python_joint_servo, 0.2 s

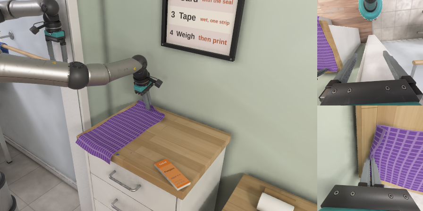R joints 70 42 -64 42 71 -70 -91, 577 -396 1046, 29 -1 -96, -96 4 -29, 2. L joints 101 12 -86 87 100 -97 76, 399 -39 1220, 0 0 -100, 0 100 0, 80. Torso joints 415. Camera -252 -1021 1617, 72 50 -48, 58 -82 3
right.servo_j([1.219, 0.728, -1.114, 0.727, 1.246, -1.221, -1.583])
right.gripper.move(0.002)
left.servo_j([1.756, 0.208, -1.505, 1.510, 1.748, -1.684, 1.320])
left.gripper.move(0.080)
torso.move(0.415)

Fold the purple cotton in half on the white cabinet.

right.servo_j([1.218, 0.727, -1.111, 0.726, 1.245, -1.210, -1.583])
right.gripper.move(0.020)
